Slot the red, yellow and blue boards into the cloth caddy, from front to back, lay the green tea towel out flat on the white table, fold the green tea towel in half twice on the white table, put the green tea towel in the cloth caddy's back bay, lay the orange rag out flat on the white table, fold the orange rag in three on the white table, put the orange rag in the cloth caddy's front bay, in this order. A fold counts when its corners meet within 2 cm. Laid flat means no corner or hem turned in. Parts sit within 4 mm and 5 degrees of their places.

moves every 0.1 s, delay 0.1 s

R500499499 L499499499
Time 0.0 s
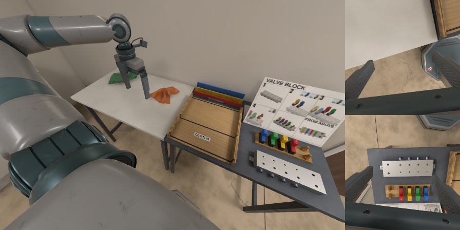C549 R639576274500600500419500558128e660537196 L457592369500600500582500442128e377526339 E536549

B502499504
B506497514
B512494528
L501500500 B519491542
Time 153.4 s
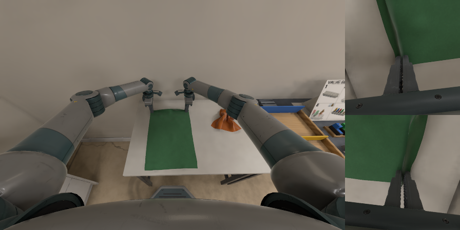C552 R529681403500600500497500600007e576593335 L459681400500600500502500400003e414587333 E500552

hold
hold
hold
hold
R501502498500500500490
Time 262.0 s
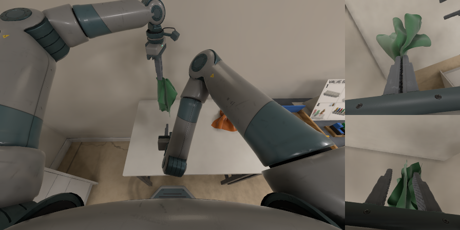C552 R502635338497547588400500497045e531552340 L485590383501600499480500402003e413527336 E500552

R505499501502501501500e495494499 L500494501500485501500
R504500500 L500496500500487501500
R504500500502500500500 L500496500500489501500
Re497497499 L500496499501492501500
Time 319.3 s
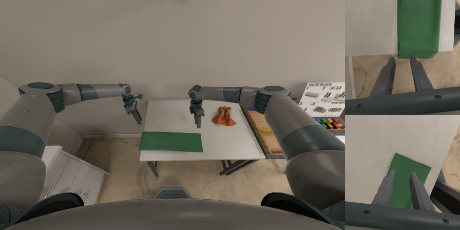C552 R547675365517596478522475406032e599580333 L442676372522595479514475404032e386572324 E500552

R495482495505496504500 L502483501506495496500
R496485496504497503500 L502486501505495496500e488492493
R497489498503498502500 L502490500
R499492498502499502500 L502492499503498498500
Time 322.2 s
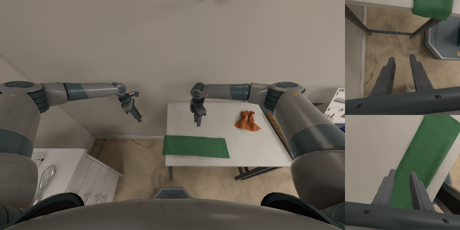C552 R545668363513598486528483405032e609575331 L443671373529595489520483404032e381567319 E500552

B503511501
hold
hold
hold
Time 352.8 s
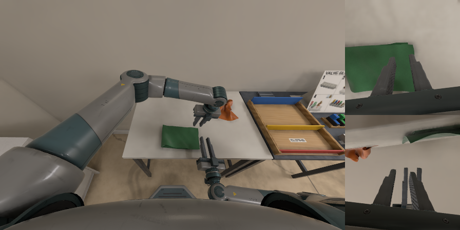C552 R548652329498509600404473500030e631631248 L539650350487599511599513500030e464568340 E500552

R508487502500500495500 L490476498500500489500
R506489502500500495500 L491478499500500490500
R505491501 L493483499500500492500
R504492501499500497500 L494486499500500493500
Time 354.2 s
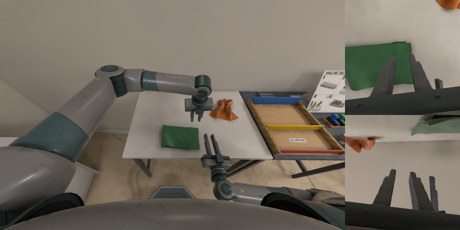C552 R552646330498510600402482500030e636626250 L535638350507599511600493500030e445565342 E500552

R498498501 L499499501 B498500500
R498499503 L498499503 B497499500
R498499504 L498499503500500500500 B496499500
R498499505 L498499505 B495499500
R497499507 L497499507 B493499500
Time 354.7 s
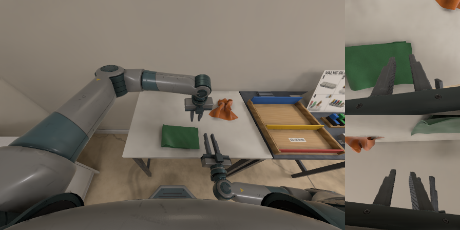C552 R552646331498510599402482500030e636626250 L535638351507599511600493500030e445565342 E500552

R497499509 L497499509 B492498500
R497499510 L496499510 B492498500
R497499511 L497499512 B491498499
R496499513 L496499513 B490498499
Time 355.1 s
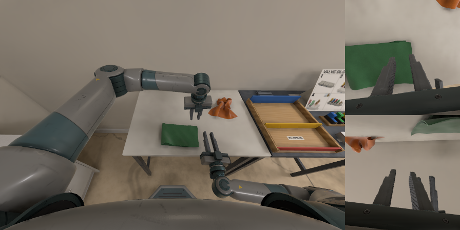C552 R552646334498510600402482500030e635627252 L534638354507599511600493500030e444565343 E500552

R496499514 L496499514e499495501 B489498500
R496499516 L495498515 B488498500
R495499517 L495499517 B487498500
R495498517e496498515 L495499518 B486497500
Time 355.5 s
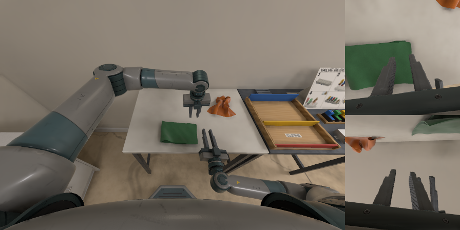C552 R551646339498510600402482500030e634627254 L533638358507599511600493500030e444564343 E500552

R494499518 L495499519 B486497500
R495499520500499500500 L495499520 B485497500
R495500521 L494499520 B485497499
R494498521 L493499521 B484497499
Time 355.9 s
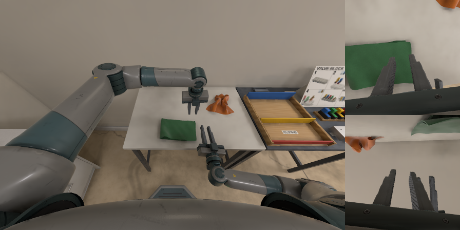C552 R549646345498510600402482500030e632628259 L532639365507599511600493500030e443564343 E500552

R494498521 L494498521 B484497500
R494499521 L494499522 B484497500
R494499522 L494499522 B483497500
R494499523e493500518 L494499523 B483496500
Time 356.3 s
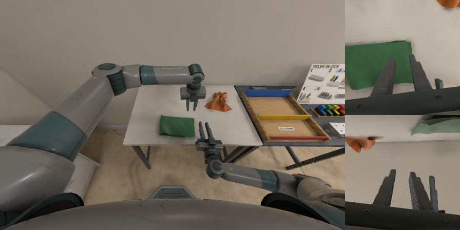C552 R548646352498510600402482499030e630628263 L530638372507599511600493500030e443564343 E500552

R494499522 L494498522 B483496500
R494498522 L494498522 B484497500
R494499522 L494499522500499500500 B484497499
R494498523 L493499522 B484497499
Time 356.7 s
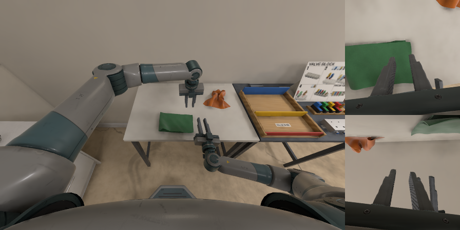C552 R546646359498510599402482499030e628629268 L528638379507599511600493500030e443564343 E500552

R495499522 L494499522 B484497500
R495499521 L495499521 B485497500
R494499520e493499516 L495499520 B485497500
R495499520 L495499519 B485497500
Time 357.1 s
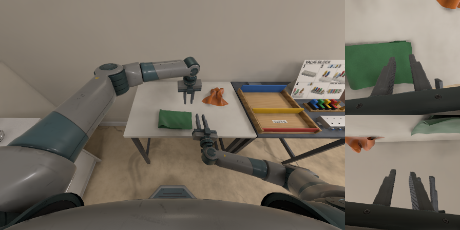C552 R545646367498510599402482499030e625629271 L527638386507599510600493501030e445564343 E500552

R494499519 L494499519 B486497500
R495499518 L494498518 B487497500
R495499517 L495499517 B488498500
R495499515 L495499516 B489498500
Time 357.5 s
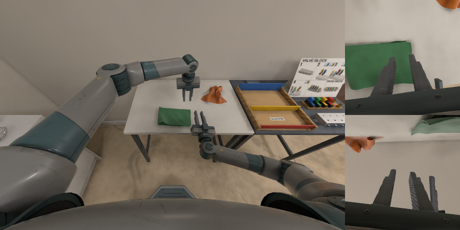C552 R543646373498510599402482499030e623629276 L525638393507599510600493501030e447564342 E500552

R495499514 L495499514 B490498499
R496499513 L496499513 B490498500
R497499512 L497499511 B491498500
R497498510e497497511 L497498510 B492498500
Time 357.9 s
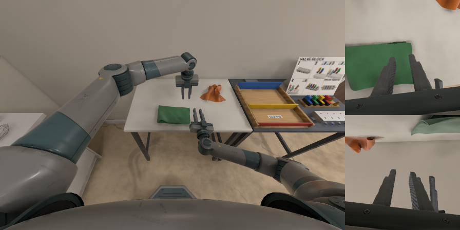C552 R542646378498510599402482499030e621629278 L524639398507599510600493501030e449564342 E500552

R497498509 L497498509 B494499500
R497499508 L497499508 B495499500
R497500506 L496499506 B496499500
R498499504 L497499504 B497500500
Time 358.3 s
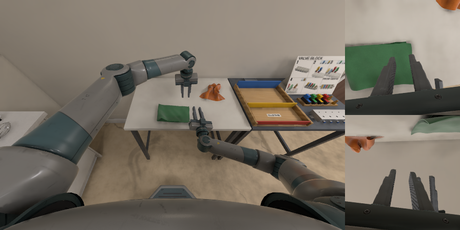C552 R541646381498510599402482499030e620628281 L523638401507599510600493501030e451564342 E500552

hold
hold
R499499500 L499499500
hold
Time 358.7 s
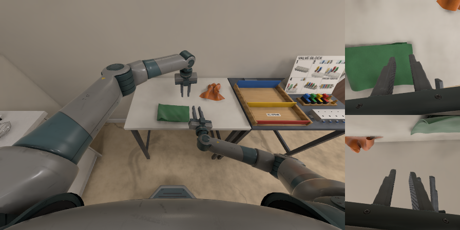C552 R541646383498510599402482499030e620628282 L523638402507599510600493501030e452564342 E500552

hold
hold
hold
R499499500499499499530 L497499499500502500530
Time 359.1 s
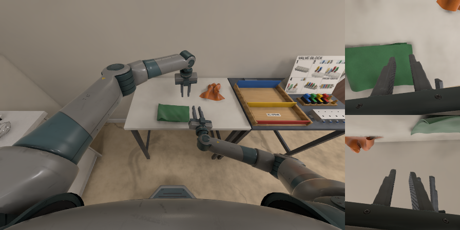C552 R541646383498510599402482499030e620628282 L523638402507599511600493501030e452564342 E500552

R499499500497498498500 L496500499500504500500
R498498502494495497500 L493501498500507501500
R497498503491493496500 L490502496500511501500
R497498505488490494500 L486503495500515502500
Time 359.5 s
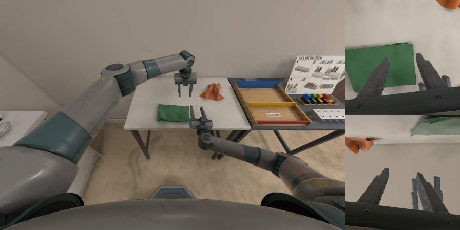C552 R541646383495514599401484497060e621627282 L522639402507599510600493496060e451564342 E500552

R497498505486488492500 L483505494500519502500
R497498505484486491500 L481505494499521502500
R498499505483485491500 L481505494499522502500
R498499505482485491500e522452527 L480505495499522502500
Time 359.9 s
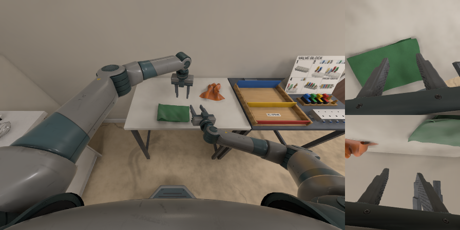C552 R540646385484529594401491486060e627618287 L517640401507599508597495476060e447565342 E500552

R498498504482485491500 L480505495500523502500
R498498504482485491500 L480506495500523502500
R497499503482485490500 L479506495500523502500
R496500503482485491500 L480507495499523503500
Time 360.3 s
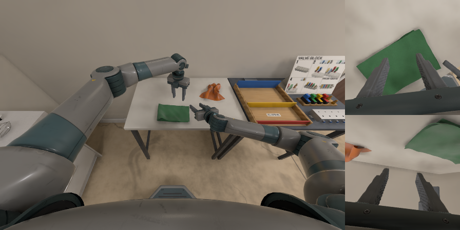C552 R540646387474549583404497471060e634604295 L511643400506600506588497452060e441566342 E500552

R495501503482485491500 L481507496499522503500
R494502502481485491500 L482508497499522503500e494501499
R493503502482485490500 L483510497500522502500
R492503501484484489500 L484510497500521501500
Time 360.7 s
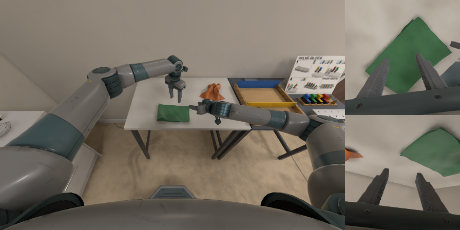C552 R538647388467566567410500456060e635590304 L506645399505600504574499432060e437567342 E500552

R492504501487483489500 L485509497500519501500
R492504501489482488500 L487509497500517501500
R492504501491481488500e482468527 L489510497500516500500
R492505500492481487500 L489511497500515500500
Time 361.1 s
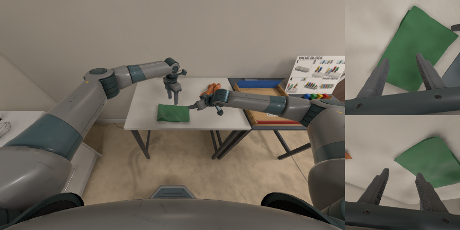C552 R536649389466579551420504440060e632578312 L501648398504600503558500418060e434568341 E500552

R491506499492480487500 L489511497500515500500
R489507499492480487500 L490512497500515500500
R488507499492480488500 L490512497500516500500
R488508499492480487500 L491513498500516500500
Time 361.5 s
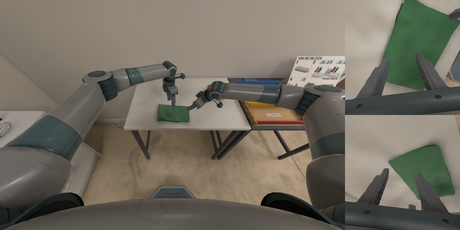C552 R533651389468587536436508424060e626570320 L498653397505600502543500410060e432570341 E500552

R488509498492481487500 L491514498500516500500
R488509498492481487500 L491514497500515500500
R489509499492481487500 L490514496500515500500
R489509500492480487500 L490514496501515500500
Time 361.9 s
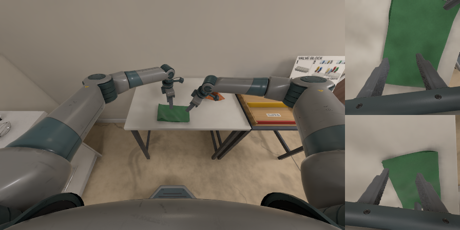C552 R530655389474594522455508411060e616566327 L496658397505600501527500404060e430573340 E500552

R489510500492480488500 L490513497501515500500
R489510500493480488500 L490513497500515500500
R490509500493481488500e456498519 L491512496500515500500
R490507500494482489500 L493511496500514500500
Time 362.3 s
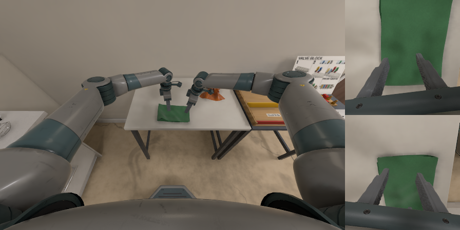C552 R527658389483598509476505403060e605565334 L493662396505600500510500401060e429575339 E500552

R491505500494485490500 L494509496500512500500
R493503500496489492500 L495507496500509500500
R496502500497492494500 L497505497500506500500
R499501499
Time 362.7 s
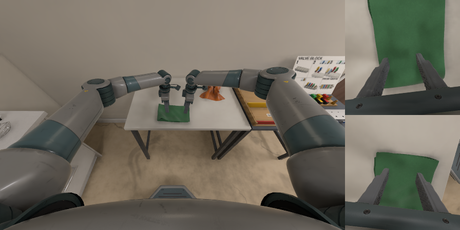C552 R524660390493600501492501400060e593565338 L491665395505600500498500400060e428577338 E500552

hold
hold
hold
L499502499e503500501
R499499499 L500504499
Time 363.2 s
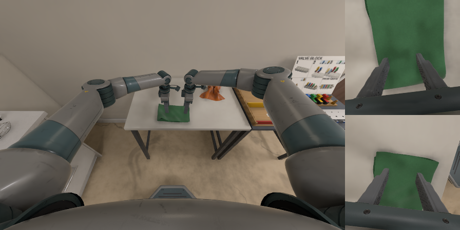C552 R524661390495600500495500400060e591565339 L491666395505600499496500400060e427578338 E500552

L500508499
L500510499500501499500
L500512499
L499512500
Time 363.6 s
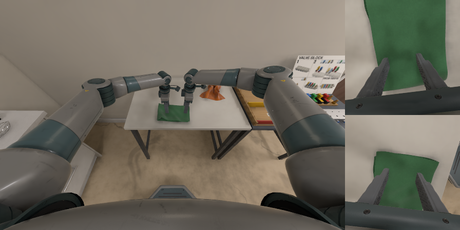C552 R524660390495600500495500400060e591564339 L491667395505600499495500400060e428577338 E500552

L496509500501500500500
L493506500
L490503499
L490501499
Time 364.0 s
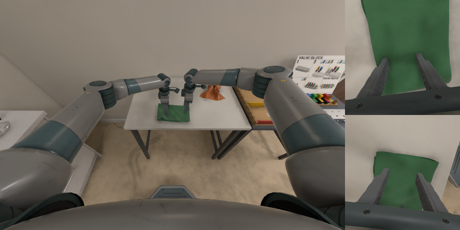C552 R524660390495600500495500400060e591564339 L490671396506600500495500400060e428579338 E500552

L492501499
hold
hold
hold
